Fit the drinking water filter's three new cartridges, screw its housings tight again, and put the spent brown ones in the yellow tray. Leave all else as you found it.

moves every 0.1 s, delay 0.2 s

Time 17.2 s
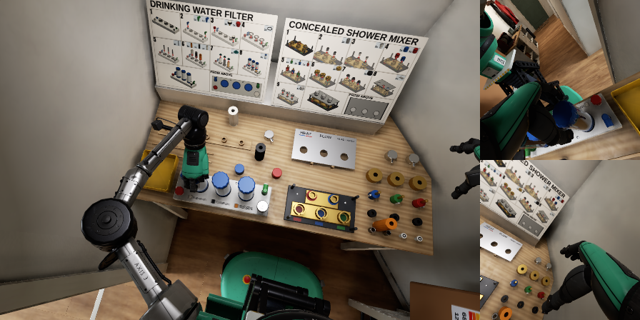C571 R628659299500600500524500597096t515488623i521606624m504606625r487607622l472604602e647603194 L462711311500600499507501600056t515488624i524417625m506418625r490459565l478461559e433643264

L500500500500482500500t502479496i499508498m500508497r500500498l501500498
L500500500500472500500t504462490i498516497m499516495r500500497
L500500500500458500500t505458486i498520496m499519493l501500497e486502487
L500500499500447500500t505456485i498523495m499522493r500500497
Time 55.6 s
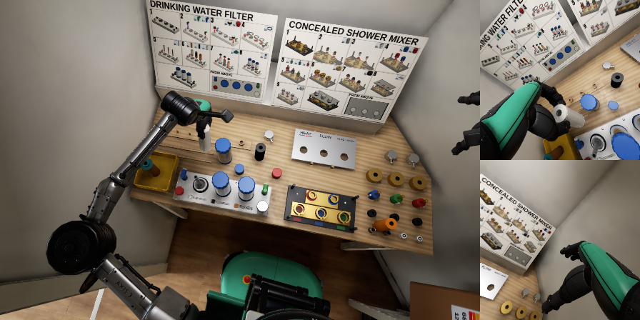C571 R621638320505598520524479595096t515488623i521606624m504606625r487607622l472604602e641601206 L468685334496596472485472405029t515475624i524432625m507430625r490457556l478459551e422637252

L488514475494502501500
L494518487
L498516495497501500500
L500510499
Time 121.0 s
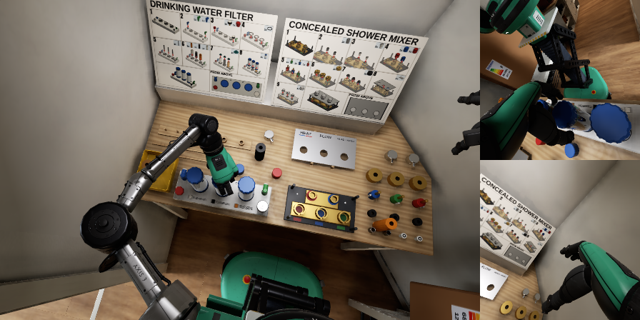C571 R621638320505598520524479595096t515488623i521606624m504606625r487607622l472604602e642601206 L483711307501600500478500598067t515494624i524412626m506412626r490459566l479461560e436646267

L500499500500524502500
L500499500500510501500
hold
hold
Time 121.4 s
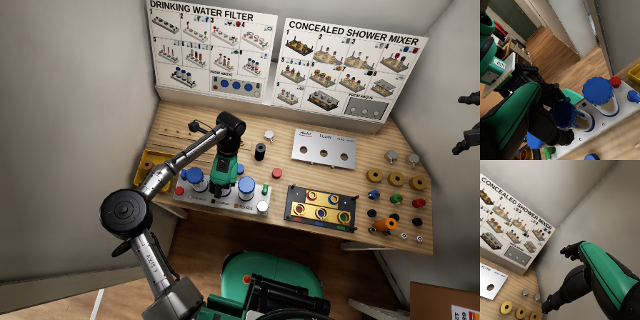C571 R621638320505598520524479595096t515488623i521606624m504606625r487607622l472604602e642602206 L483711307500600500528501596067t515494624i524412626m506412626r490459566l479461560e440645270

hold
L500500500500499500500t500494500i500506500m500506500
L500500499500498500500t500488500i500511500m500512500
L499500499500495500500t500488500i500511500m500512500
L499500500500491500500t500489500i500510500m500511500
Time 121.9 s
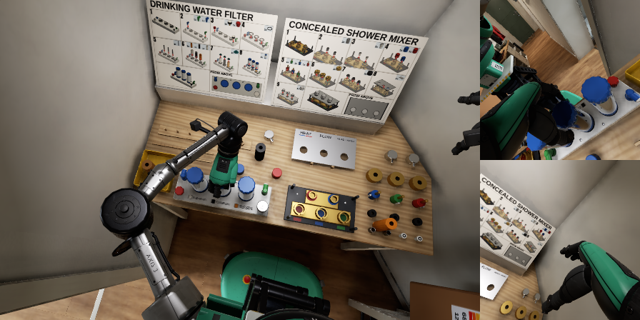C571 R621638320505598520524479595096t515488623i521606624m504606625r487607622l472604602e642602206 L483711307500600500527501596055t515489624i524418626m506418626r490459566l479461560e440645270

L500500500500481500500t501487498i499506499m500506498r500500499l500500499
L500500500500470500500t504470493i498513497m500513495r500500497l500500497e490500492
L500500501500457500500t505456485i497520495m500519492
L500500501500446500500t505458486r500500497l501500497
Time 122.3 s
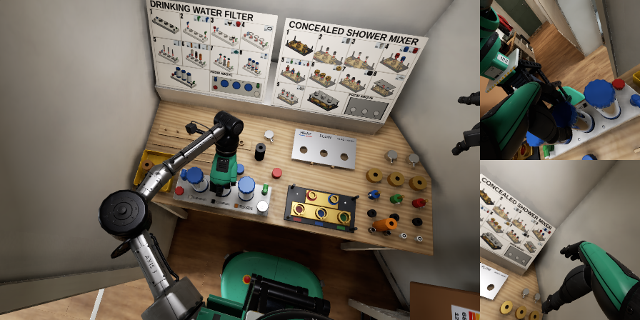C571 R621638320505598520524479595096t515488623i521606624m504606625r487607622l472604602e642601206 L482711307499600499507501600049t514486625i524422626m506422626r490459565l479461559e438646268

L500499500500441500500t505457485i497524495m499523493r500500497l501499497e470502473
L500499499501440499500
L501499499501440499500m500523493r500500497l500500498
L501500500500440499500l500500498
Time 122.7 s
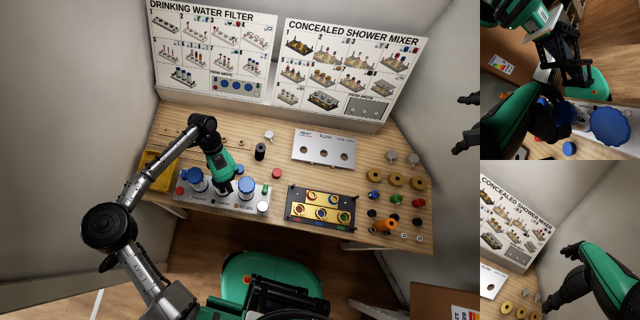C571 R621639320505598520524479595096t515488623i521606624m504606625r487607622l472604602e642601206 L482711307499600499426500567047t515484624i524422625m505422625r490460561l479460555e426647257

L500500500500440499500m500521493r500499497l500500498
L500500500501441500500t504458486i497522495l500499498
L501500500501447500500t504459487m500520494r500499498
L501500500501453499500t504460487i498521495r500499498l500499499
